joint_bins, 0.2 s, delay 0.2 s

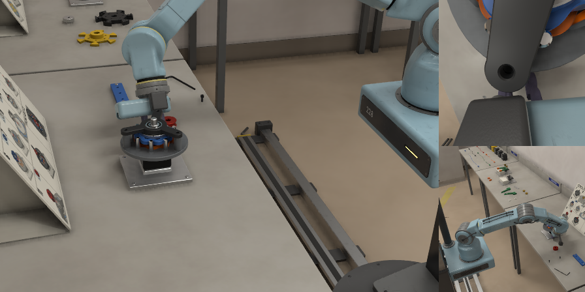R joints 32 66 34 79 -19 59 -121, 650 -47 24, -3 50 -87, 100 7 0, 16. Torso joints 531. Base. Camera 921 1213 743, -26 -83 -49, -96 29 2

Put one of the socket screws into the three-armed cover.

128 128 128 128 128 128 128 44 128 128 128 128
